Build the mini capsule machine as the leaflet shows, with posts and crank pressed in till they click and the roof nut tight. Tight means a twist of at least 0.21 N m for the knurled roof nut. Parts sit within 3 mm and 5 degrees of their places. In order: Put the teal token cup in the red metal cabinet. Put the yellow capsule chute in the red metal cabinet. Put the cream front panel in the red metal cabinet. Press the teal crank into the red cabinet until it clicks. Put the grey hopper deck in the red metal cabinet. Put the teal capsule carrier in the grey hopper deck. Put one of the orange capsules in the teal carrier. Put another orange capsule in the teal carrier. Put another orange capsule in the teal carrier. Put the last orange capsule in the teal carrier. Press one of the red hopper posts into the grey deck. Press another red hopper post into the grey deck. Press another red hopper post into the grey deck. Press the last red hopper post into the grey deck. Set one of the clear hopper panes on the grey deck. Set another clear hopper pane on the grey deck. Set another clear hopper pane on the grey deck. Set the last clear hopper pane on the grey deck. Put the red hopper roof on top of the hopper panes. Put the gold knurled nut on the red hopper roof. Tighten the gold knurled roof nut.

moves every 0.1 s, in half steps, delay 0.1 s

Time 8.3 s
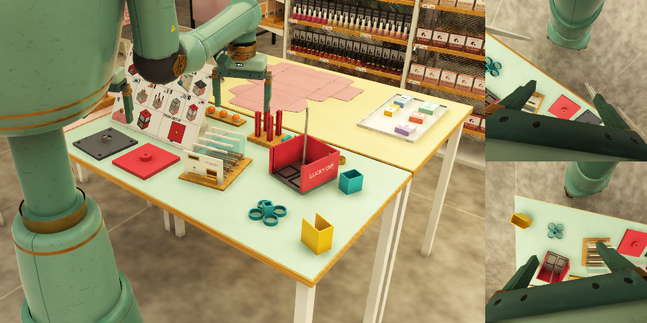C531 R499622520500600500403500524110e463569458 L417629519500600500403500524110e356570481

hold
L502498501500502500500
L512492505503508497500
L528484511507518492500e498496524
L542476515510532488500e493492544
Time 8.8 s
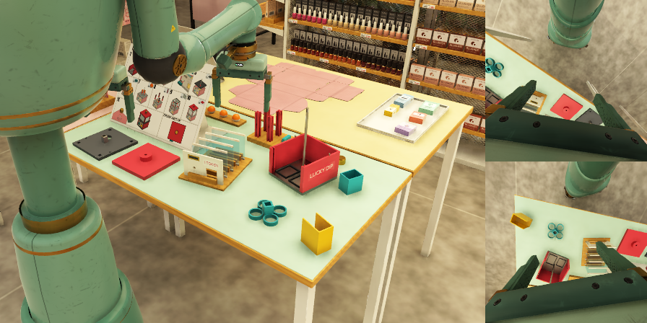C531 R500623520500600500403500524110e463569458 L419628520502600501404501528110e356570482

L552470516512544486500e492486559
L556466511513554485500e490480570
L553468506515564486500e487472579
L540474500513570490500e485464588
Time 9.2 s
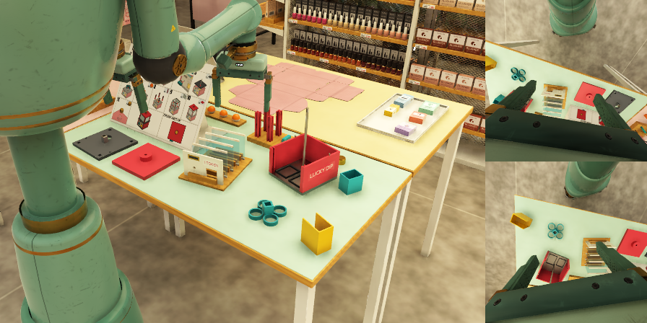C531 R500623520500600500403500524110e463569458 L430622523514599508421506561110e354567494

L520484496512574495500e480454594
L495498496511576499500e476444595
L469508499509574505500e473436593
L442516506504568511500e472430587
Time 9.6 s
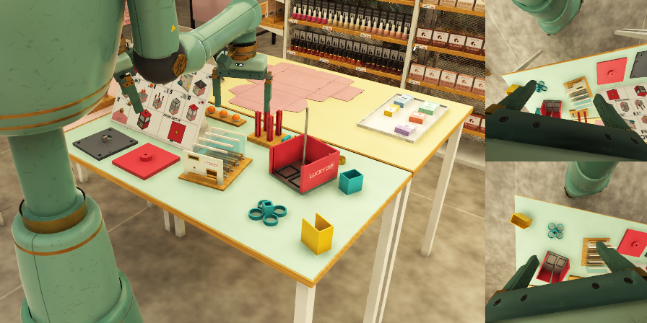C531 R500623520500600500403500524110e463569458 L432620522520598509465499594110e351557513

L420522513501558517500e470426577
L407522523500550518500e470424569
L399518532498542517500e470424559
L400512533496532517500e471430546
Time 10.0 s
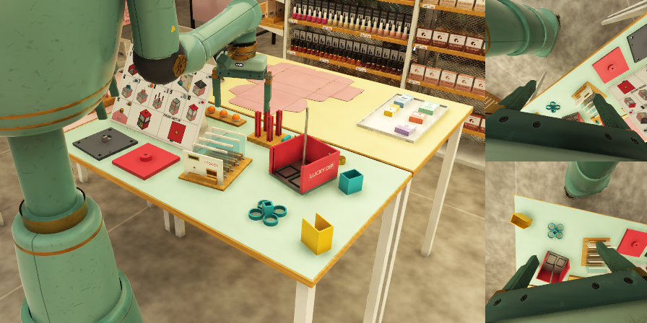C531 R500623520500600500403500524110e463569458 L415624526511599504507496600110e344542530

L407508531497522516500e476440534
L422504526497516513500e481452526
L443500520497510510500e487464518
L467500511498506506500e494478510
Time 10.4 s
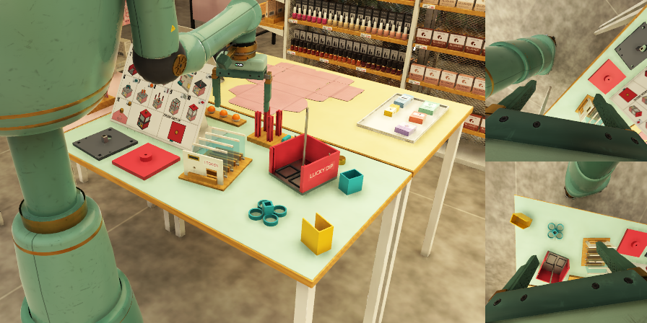C531 R499623520500600500403500524110e463569458 L397626533502600501523499597110e338529538

hold
L497498500
hold
hold
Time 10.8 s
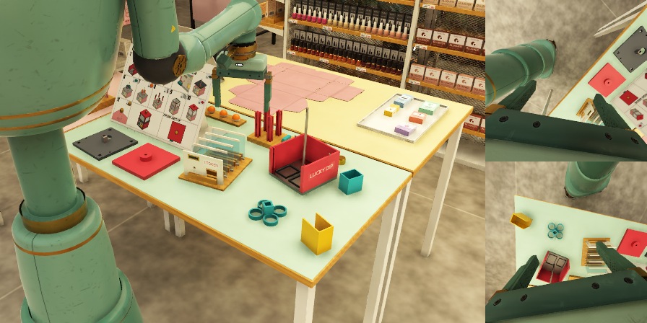C531 R500623520500600500403500524110e463569458 L394626533500600500524500597110e338526539

hold
R501498498498498499500
R508500497497496495500
R518502494495492488500
R531502492490486481500
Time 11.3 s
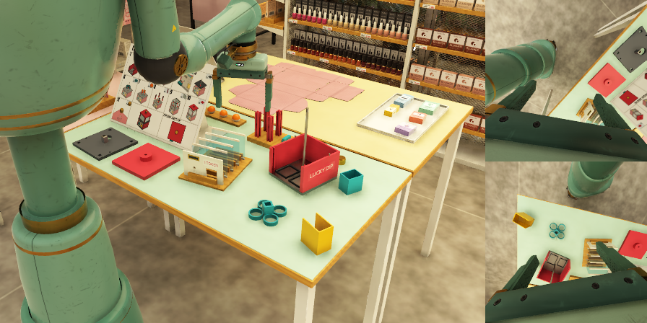C531 R501623520503600498402503522110e463569458 L394626533500600500524500597110e338526539

R543502490485482474500
R554498489482476466500
R564492490477470459500
R576482492472466452500
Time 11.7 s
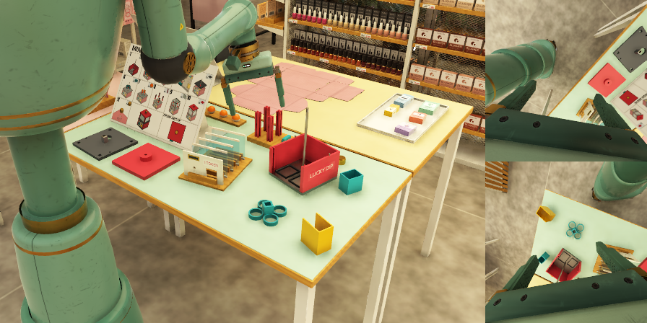C531 R511623518526596489404526504110e467569458 L394626533500600500524500597110e338526539

R586470495469460447500
R592456500463454442500
R593440509457452434500
R591422523452448427500
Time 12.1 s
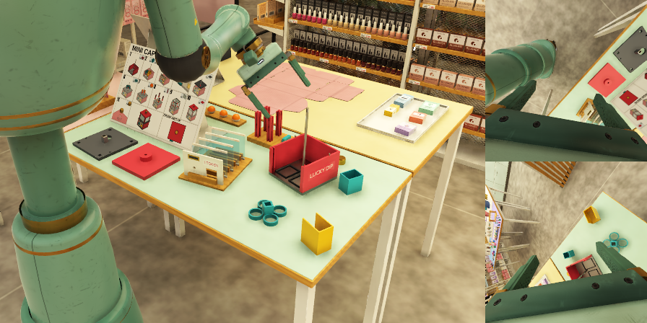C531 R530615518566573481426558466110e473568458 L394626533500600500524500597110e338526539

R581406538446444422500
R563394552438442415500
R539386568431440409500
R509388582428442403500
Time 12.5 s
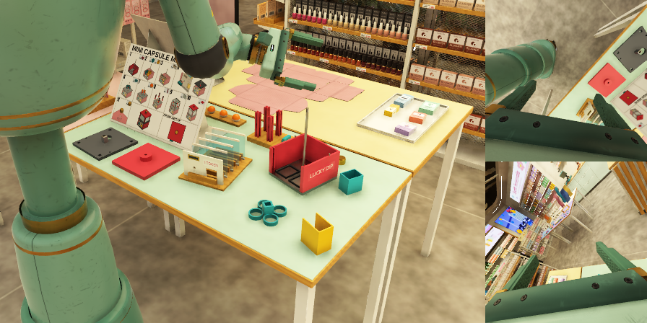C531 R546594527599515499490558420110e482567459 L394626533500600500524500597110e338526539

R476400593424442395500
R441424597419442388500
R409456590422444385500
R383488581430444382500
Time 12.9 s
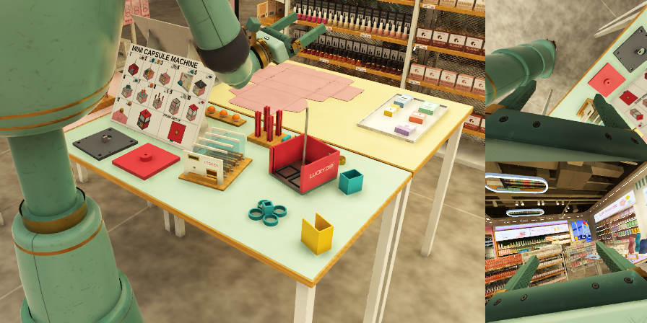C531 R538576547575455549549488414110e491564458 L394626533500600500524500597110e338526539

R361508570445440384500
R347514558463436396500
R337516545476432411500e533474526
R336518528484428420500e525474532
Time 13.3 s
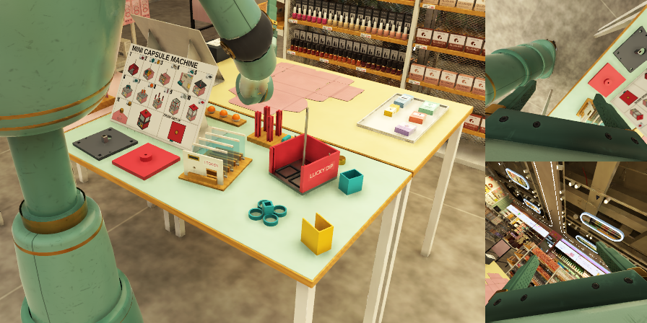C531 R507577561499447585539422452110e501559460 L394626533500600500524500597110e338526539

R346530510485428426500e524470537
R366550490485430426500e524468539
R397570472485434426500e523468538
R429586460484438423500e522466535
